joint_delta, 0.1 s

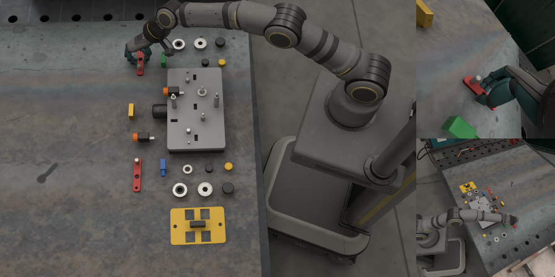R joints -3 57 -3 56 27 36 -38, 687 68 16, -1 0 -100, 92 39 -1, 15, tips 13 26 104, 20 54 105, 5 53 105. Torso joints 505. Base. Camera 216 764 1215, 14 -40 -91, -93 -36 1

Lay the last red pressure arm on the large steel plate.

R500500502505501494498485t500509497i499495499m500495499 B500500500
